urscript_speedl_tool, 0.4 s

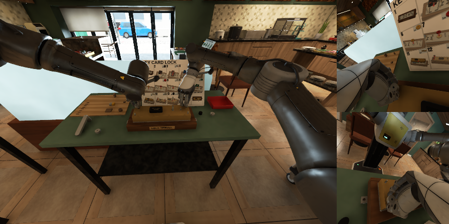R 99 347 522, 0 100 0, -56 0 -83, 16, tips 16 34 134, 26 65 136, 6 67 135, -11 46 60. L -173 347 508, 0 100 0, 67 1 -74, 17, tips 16 -33 133, 26 -66 135, 6 -66 135, -11 -46 60. Base. Camera 443, 0 62 79, 100 0 0

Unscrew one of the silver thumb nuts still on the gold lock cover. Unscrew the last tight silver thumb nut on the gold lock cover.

speedl(in_tool([0.000, 0.000, -0.006, 0.01, 0.01, 0.22]), a=5) # right
rq_move(212) # right
set_thumb([0.002, -0.033, 0.010]) # right
set_index([0.005, 0.025, 0.007]) # right
set_middle([-0.001, 0.020, 0.007]) # right
set_ring([0.000, 0.000, 0.000]) # right
speedl(in_tool([0.001, 0.001, -0.001, 0.00, 0.00, 0.20]), a=5) # left
rq_move(211) # left
set_thumb([0.002, 0.028, 0.008]) # left
set_index([0.004, -0.020, 0.005]) # left
set_middle([0.000, -0.011, 0.005]) # left
set_ring([0.000, 0.000, 0.000]) # left
set_base([0.000, 0.000, 0.000])
